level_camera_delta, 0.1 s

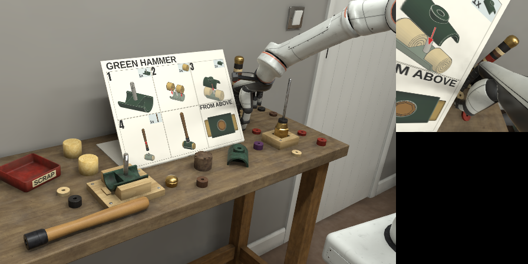R 185 534 1314, -1 100 3, -27 -4 96, 10, tips 21 44 177, 22 88 178, 9 62 93, -14 58 82, -30 58 75. Base. Camera 561, 3 41 91, 100 -7 0

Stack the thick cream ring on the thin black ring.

R502479500500500500490t501511497i501490497m500501496r499502498l500501498 B500500500
